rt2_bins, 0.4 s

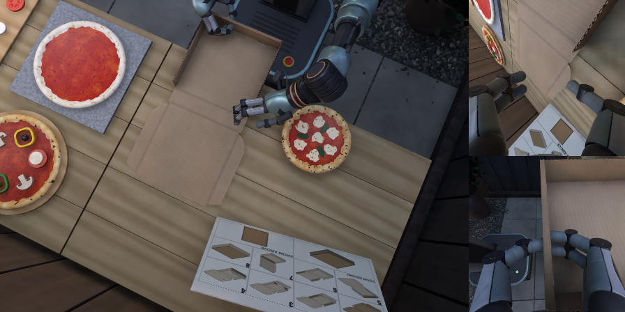R 363 -42 14, 4 74 -67, 100 1 7, 4, tips 0 -11 129, 12 10 131, -12 10 130. L 617 128 105, 48 -53 -70, -25 68 -68, 62, tips 0 40 139, 12 -39 140, -12 -39 140. Base. Camera 853 206 1086, -14 -7 -99, -44 90 0

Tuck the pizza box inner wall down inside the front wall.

0 127 128 120 128 112 128 255 128 128 128 128 128 128 128 128 128 156 132 124 145 93 99 129 128 128 128 128 128 128 128 128 128 128 128 128
